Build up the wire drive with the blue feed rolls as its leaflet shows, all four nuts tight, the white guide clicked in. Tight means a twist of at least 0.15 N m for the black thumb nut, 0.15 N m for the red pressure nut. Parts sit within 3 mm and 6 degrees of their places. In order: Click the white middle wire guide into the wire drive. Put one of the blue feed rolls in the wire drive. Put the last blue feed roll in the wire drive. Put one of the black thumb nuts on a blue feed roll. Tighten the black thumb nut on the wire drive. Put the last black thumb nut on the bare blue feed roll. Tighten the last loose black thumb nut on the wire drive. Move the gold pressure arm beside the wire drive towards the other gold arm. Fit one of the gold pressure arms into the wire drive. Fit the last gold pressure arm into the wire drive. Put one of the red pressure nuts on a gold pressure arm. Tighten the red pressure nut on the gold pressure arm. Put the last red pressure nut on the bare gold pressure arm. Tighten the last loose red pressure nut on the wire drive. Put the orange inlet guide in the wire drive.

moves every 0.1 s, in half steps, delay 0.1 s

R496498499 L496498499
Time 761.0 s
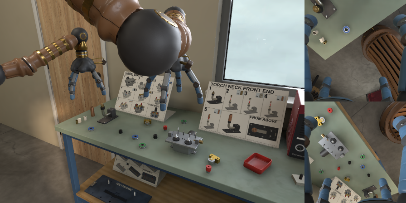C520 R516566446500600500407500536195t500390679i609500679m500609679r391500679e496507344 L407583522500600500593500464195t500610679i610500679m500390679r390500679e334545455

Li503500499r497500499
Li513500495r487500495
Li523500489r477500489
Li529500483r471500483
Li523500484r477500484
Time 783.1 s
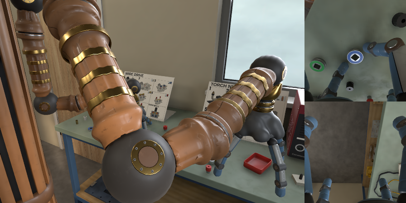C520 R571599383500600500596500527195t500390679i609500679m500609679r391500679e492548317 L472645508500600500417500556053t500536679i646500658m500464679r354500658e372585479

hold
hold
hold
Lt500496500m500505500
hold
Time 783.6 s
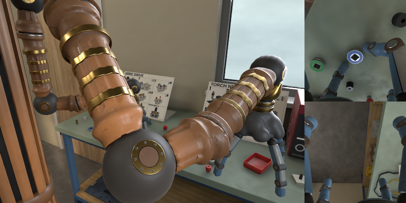C520 R571599383500600500596500527195t500390679i609500679m500609679r391500679e492548317 L472646509500600500417501556053t500536679i646500658m500464679r354500658e372585479

Lt500495500m500505500
Lt500495500m500505500
Lm500505500
Lt500495500m500505500
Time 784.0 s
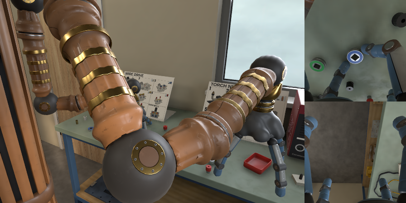C520 R571599383500600500596500527195t500390679i609500679m500609679r391500679e492548317 L472646509500600500417501556042t500531679i646500658m500469679r354500658e372585479

Lt500495500m500505500
Lt500495500m500505500
Lt500498499m500504498
Lt500494496i496500504m500510494r503500503
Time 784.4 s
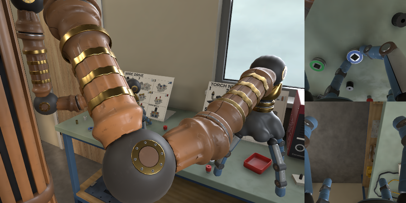C520 R571599383500600500596500527195t500390679i609500679m500609679r391500679e492548317 L472645509501600500417501556034t500527679i646500658m500473680r354500658e372585479

Lt500490494i493500506m500517491r507500506
Lt500488494i492500506m500518491r507500506
Li492500506r508500506
Li492500506r508500506
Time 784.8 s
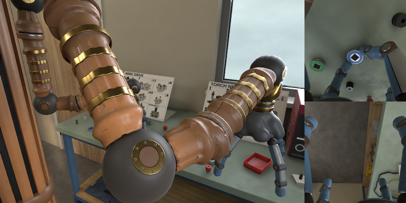C520 R571599383500600500596500527195t500390679i609500679m500609679r391500679e492548317 L472646509500600500417500556031t500526678i639500663m500475678r360500662e372585479

Li492500505r508500506
Li492500505r508500505
L498492500i492500505r508500505
L498474500i492500505m500516492r507500504
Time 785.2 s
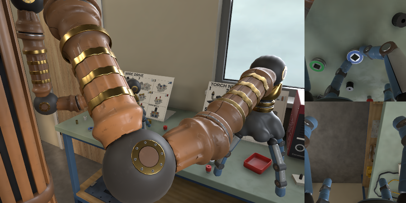C520 R571599383500600500596500527195t500390679i609500679m500609679r391500679e492548317 L472646509500600500417501556031t500526678i631500669m500475678r367500668e372585479

L509458494500490500500i491500505r508500504
L537448481500466500500
L559444469500446500500i495500502r506500503
L572446460500434500500i495500502r506500503
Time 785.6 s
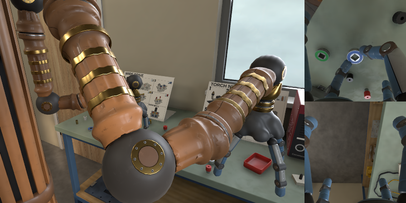C520 R571598383500600500596500527195t500390679i609500679m500609679r391500679e492548317 L474639507501600500413501550031t500526678i621500675m500475678r377500674e376585481

L577452455500430500500
L576454457498428500500
L576454457498428500500
L576454457498428498500
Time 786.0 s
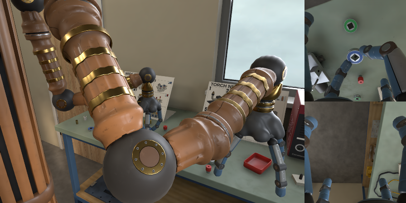C520 R571599383500600500596500527195t500390679i609500679m500609679r391500679e492548317 L493627497500600501400500494031t500526678i616500677m500475678r384500677e392584487

L579456455498428498500
L581462456498430498500
L581474456498432498500
L576492457498436500500
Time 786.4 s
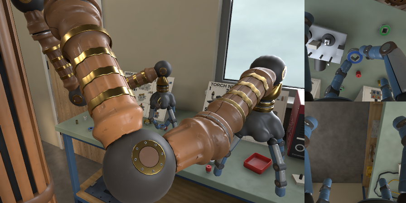C520 R571599383500600500596500527195t500390679i609500679m500609679r391500679e492548317 L511618487500600501418501442031t500526678i616500677m500475678r384500677e411578490

L560510466498448500500
L532524482498472498500
L507526495498490498500
L498516502
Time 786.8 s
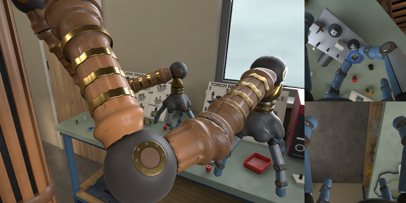C520 R571599383500600500596500527195t500390679i609500679m500609679r391500679e492548317 L525620480499600501445500416031t500526678i616500677m500475678r384500677e424573488

L496504501
hold
hold
L498500500
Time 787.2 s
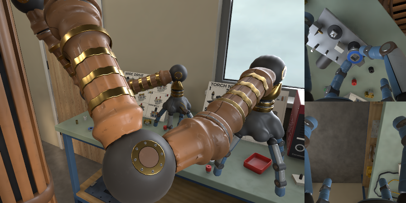C520 R571598383500600500596500527195t500390679i609500679m500609679r391500679e492548317 L525622480499600500446500416031t500526678i616500677m500475678r384500677e424573488

L498504502498500498500
L498508502
L498510500
L500510500500502498500
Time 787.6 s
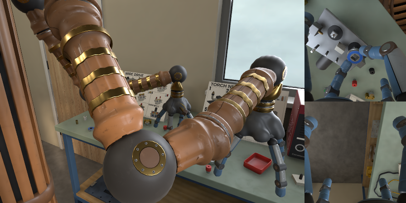C520 R571599383500600500596500527195t500390679i609500679m500609679r391500679e492548317 L525623480500600500446500416031t500526678i616500677m500475678r384500677e423574488

L500510500
L498510500
L498510500498500500500
L498510500
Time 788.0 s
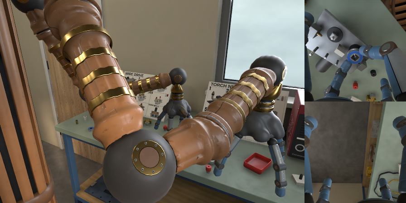C520 R571599383500600500596500527195t500390679i609500679m500609679r391500679e492548317 L526626480501600500446500416031t500526678i616500677m500475678r384500677e422574488

L498508502
L498508502
L498508502
L498510502
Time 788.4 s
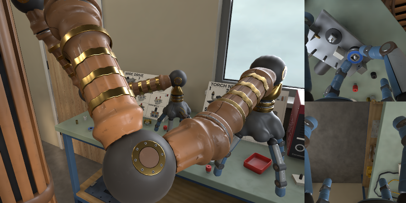C520 R571599383500600500596500527195t500390679i609500679m500609679r391500679e492548317 L526628479501600499446499416031t500526678i616500677m500475678r384500677e422574488

L498510502
L498498502
hold
hold
